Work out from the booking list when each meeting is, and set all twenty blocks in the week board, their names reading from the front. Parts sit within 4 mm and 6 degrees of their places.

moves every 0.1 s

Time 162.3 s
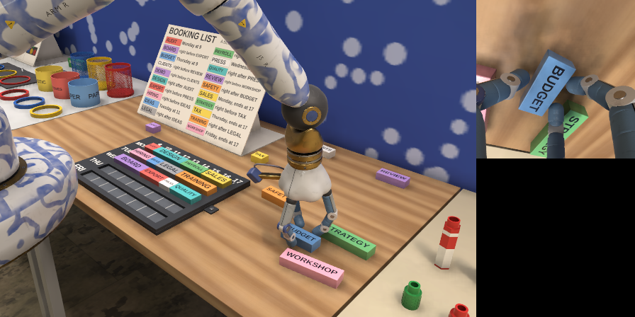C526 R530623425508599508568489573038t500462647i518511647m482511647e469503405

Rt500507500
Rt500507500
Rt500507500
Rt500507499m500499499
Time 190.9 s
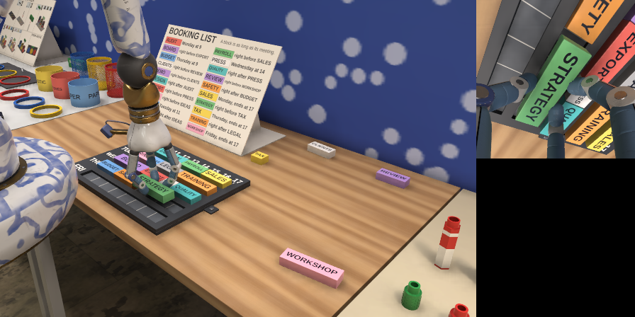C526 R455617459505600506567493574033t500470647i518512646m481511647e435477439

R500502500
R500500500
hold
hold
hold
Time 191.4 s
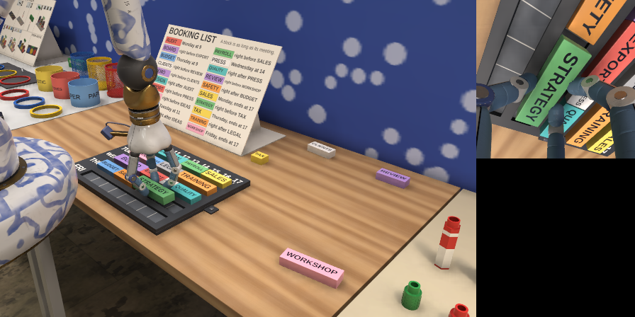C526 R455618459505600506567492574033t500470647i518512646m481511647e435478439

R499501501
R498502502
R498502503
R499502503
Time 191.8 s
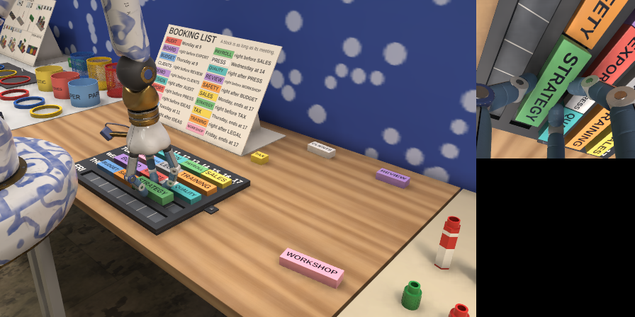C526 R454619460505600506567493574033t500470647i518512646m481511647e435478440

hold
hold
R500500500
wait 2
R500500500
hold
R500501500
hold
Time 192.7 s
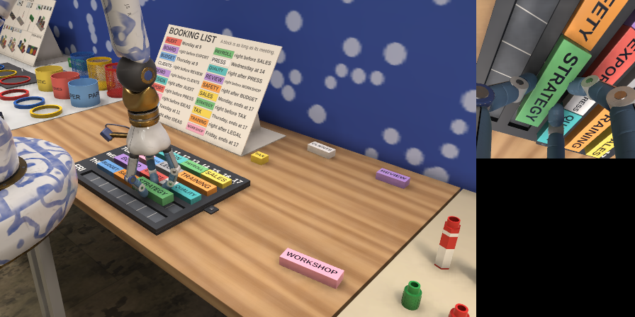C526 R454620460505600506567492574033t500470647i518512646m481511647e435479441

R500501500
R500502500
hold
R499501500
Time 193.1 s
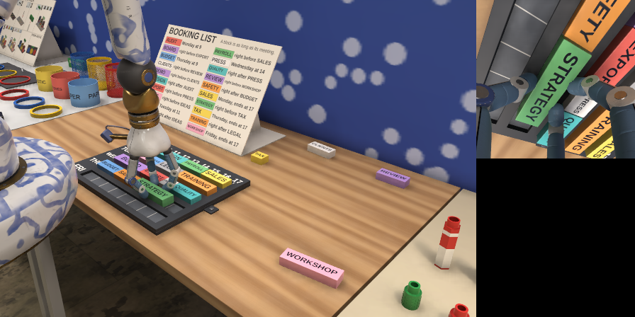C526 R454620460505600506567492574033t500470647i518512646m481511647e436479441

hold
R499500501
hold
hold
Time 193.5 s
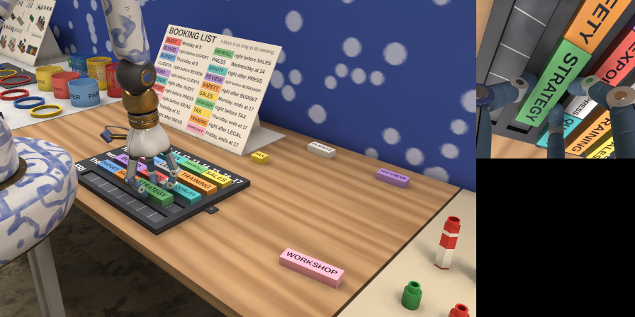C526 R454621460505600506567492574033t500470647i518512646m481511647e436480442

Rt500494500i503502500m497502500
Ri503502499m497502499
Rt500495499
Rt500494500i504502500m497502500
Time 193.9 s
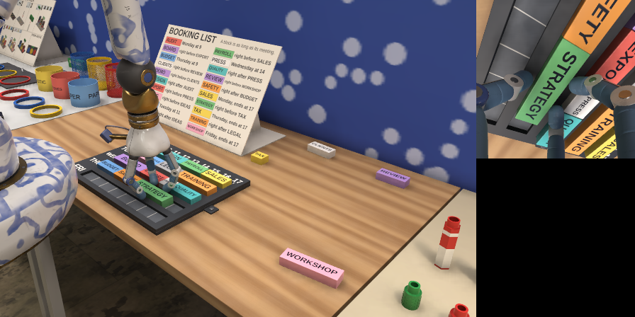C526 R454621460505600506567492574040t500465647i520513645m479513646e436480442

Rt500493500i502501501m498501501
Rt500492500i502500501m499500501
Rt500495500
hold
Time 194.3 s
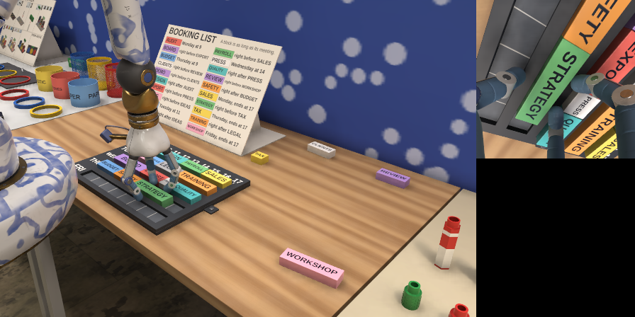C526 R454621460505600506567492574048t500457647i523514646m477513647e436480442

hold
R500496500
R501491500
R503484501
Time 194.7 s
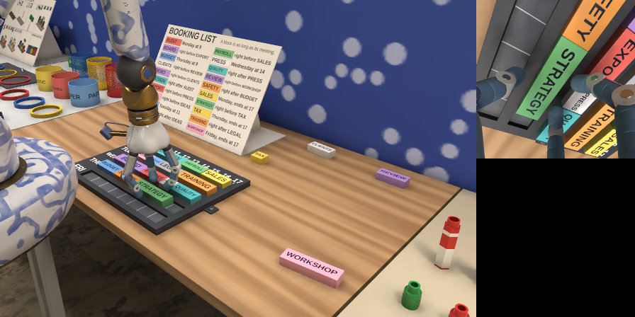C526 R454619460505600506567492574048t500457647i523514646m478513647e435478440

R507479504
R518480511501500500500
R529485519502500501500
R538492524502500502500
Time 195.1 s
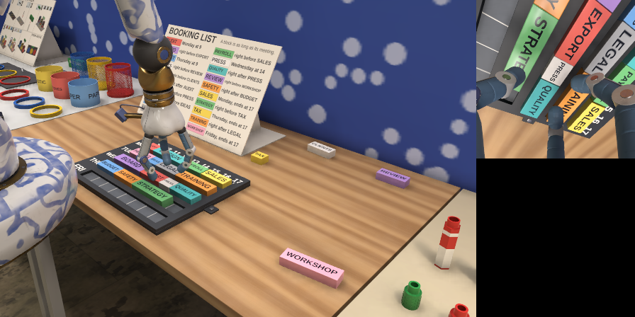C526 R463610466504600507567492574048t500457647i523514646m478513647e434475435

R541497527503499502500
R542499528504499502500
R542499528504500502500
R542500528504500502500
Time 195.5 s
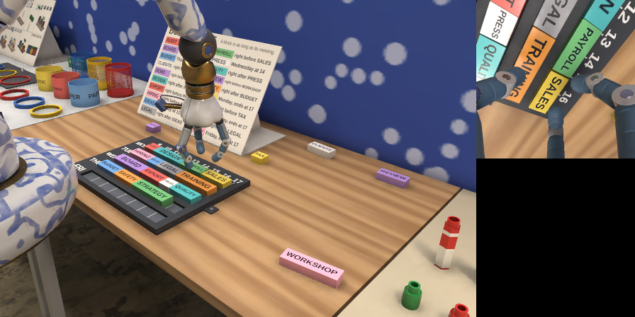C526 R481610479500599512567491574048t500457647i523514646m478513647e445482435

R543500528504500501500
R543500527504500501500
R542500527504500502500
R542500527504500501500
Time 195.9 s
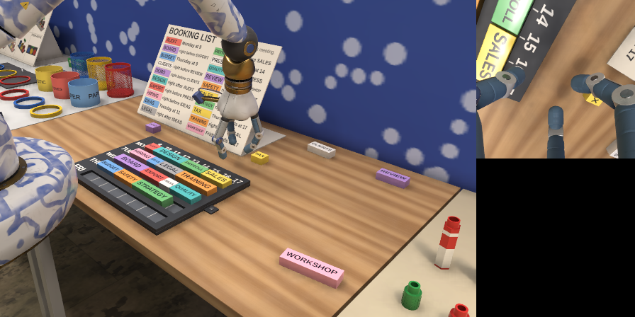C526 R499610491497599517567490574048t500457647i523514646m478513647e455494437

R542501527503500501500
R539502527
R535505525
R526510521501500499500
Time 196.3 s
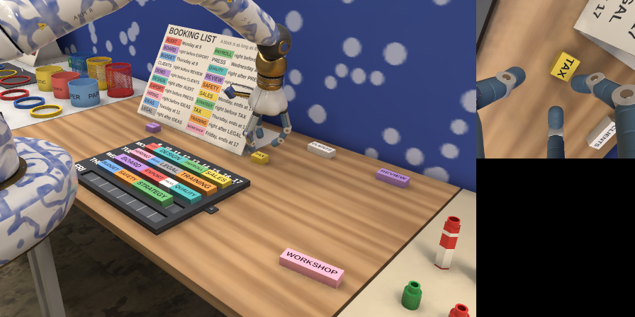C526 R515611502495598518567490574048t500457647i523514646m478513647e462511443

R516514517
R508513512
R503510506
R500505503
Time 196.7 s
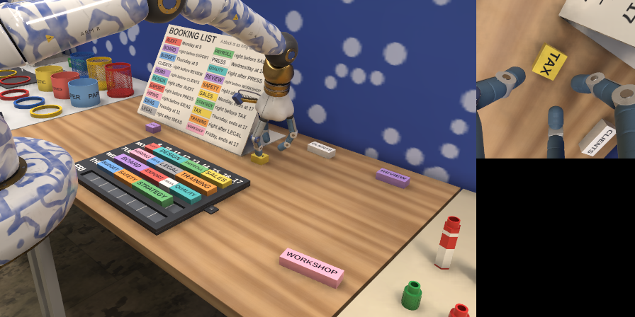C526 R518616506495598519567489574048t500457647i523514646m478513647e464521446

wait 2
R500500500
hold
Rt500497500i497498501m503498501
hold
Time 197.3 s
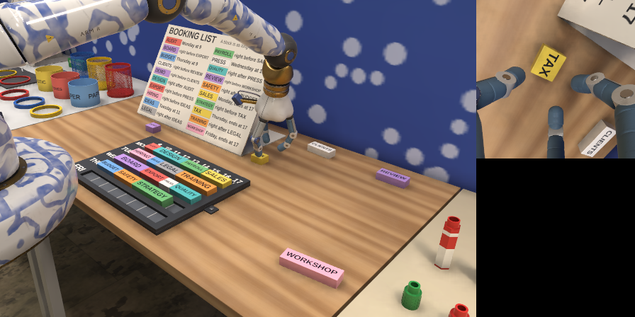C526 R518616507496598519567489573048t500456647i523513647m478513647e464521447

Rt500497500
Ri497498501m503498501
hold
Ri497498501m503498500
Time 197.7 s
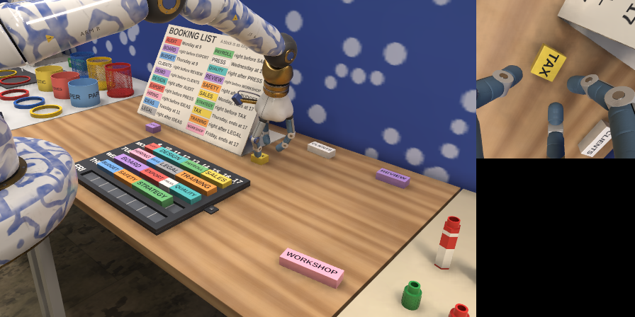C526 R518616507496598519567489573044t500453647i519511648m481511648e464521447

Ri496498500m504497499
Ri496497499m505497499
Ri495497499m505497499
Ri495497499m504498499
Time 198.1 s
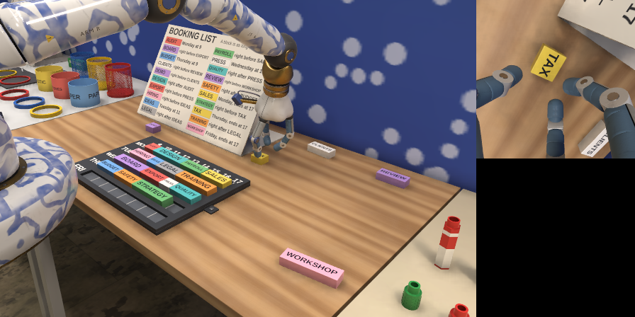C526 R518616507496598519567489573037t500453647i514508648m486508647e464521447

hold
Ri498499499
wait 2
R500500500
R500502501
